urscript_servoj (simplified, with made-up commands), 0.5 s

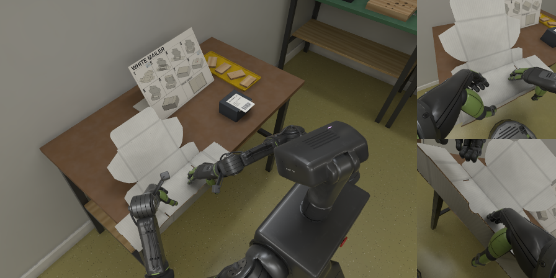R joints 51 33 -72 118 26 -79 60, 441 -51 875, 3 1 -100, 95 30 3, 96, tips 15 -12 123, 21 106 124, 4 107 126, -13 107 122, -28 104 102. L joints 32 25 -16 113 54 -97 46, 454 110 977, -26 -52 -81, -96 12 23, 50, tips 15 -14 124, 21 -80 126, 4 -80 126, -13 -80 122, -27 -82 109. Torso joints 437. Base. Camera -44 455 1984, 44 -49 -76, -75 -66 0
right: servoj([0.8960, 0.5814, -1.2636, 2.0598, 0.4503, -1.3860, 1.0480])
right: rq_move(0)
right: set_thumb([0.015, -0.012, 0.123])
right: set_index([0.021, 0.106, 0.124])
right: set_middle([0.004, 0.107, 0.126])
right: set_ring([-0.013, 0.107, 0.122])
right: set_little([-0.028, 0.104, 0.102])
left: servoj([0.5638, 0.4299, -0.2748, 1.9793, 0.9465, -1.6986, 0.8009])
left: rq_move(122)
left: set_thumb([0.015, -0.014, 0.124])
left: set_index([0.021, -0.080, 0.126])
left: set_middle([0.004, -0.080, 0.126])
left: set_ring([-0.013, -0.080, 0.122])
left: set_little([-0.027, -0.082, 0.109])
set_torso([0.437])
set_base([0.000, 0.000, 0.0000])

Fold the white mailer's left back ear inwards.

right: servoj([0.8987, 0.5729, -1.2660, 2.0152, 0.5089, -1.3809, 1.0216])
right: set_thumb([0.015, -0.008, 0.124])
right: set_index([0.021, 0.105, 0.124])
right: set_middle([0.006, 0.110, 0.126])
left: servoj([0.5101, 0.5291, -0.1428, 1.9622, 0.9975, -1.5224, 0.5600])
left: rq_move(108)
left: set_thumb([0.015, -0.011, 0.124])
left: set_index([0.021, -0.082, 0.126])
left: set_middle([0.004, -0.082, 0.126])
left: set_ring([-0.012, -0.082, 0.122])
left: set_little([-0.027, -0.084, 0.109])
set_base([0.000, 0.000, -0.0005])
